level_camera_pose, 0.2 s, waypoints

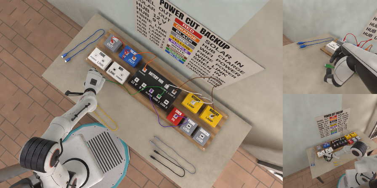R -334 1251 286, -29 94 20, 34 -10 93, 11, tips 24 44 155, 25 90 157, 9 62 105, -14 57 94, -30 55 84. Base. Camera 1277, 0 99 15, 100 0 0
R416813322471594520534490593011t500500500i500500500m500500500r500500500l500500500 B500500500

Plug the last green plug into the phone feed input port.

R417815323474595519534490594011i499500500l500500499
